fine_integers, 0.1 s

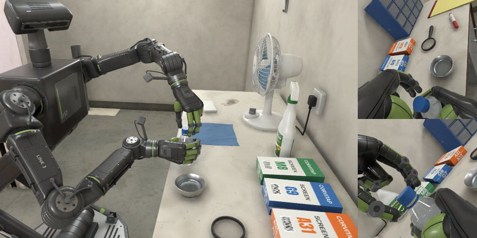R 567 -46 73, 74 67 -7, 68 -73 7, 0, tips 17 42 118, 21 55 122, 4 55 122, -12 59 122, -27 65 109. L 532 -74 137, 0 1 -100, -67 75 0, 47, tips 15 -16 124, 24 -78 125, 6 -78 125, -10 -39 65, -21 -39 59. Camera 594 -877 540, -10 90 -42, 99 11 1
56743,-4587,7266,-18563,-7926,-17715,0,1715,4240,11842,2098,5510,12191,415,5475,12161,-1227,5857,12171,-2737,6479,10895,53242,-7401,13723,-11174,29298,94,4686,1520,-1584,12382,2354,-7767,12534,626,-7775,12517,-998,-3942,6470,-2135,-3930,5896

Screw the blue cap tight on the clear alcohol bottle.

56756,-4559,7256,-18570,-7921,-17704,0,1861,6279,10922,2030,4447,11825,414,5469,12163,-1229,5852,12174,-2780,6239,10864,53279,-7542,13711,-16722,26628,41,4668,1530,-1593,12384,2353,-7798,12537,601,-7739,12517,-998,-4045,6629,-2114,-3919,5963
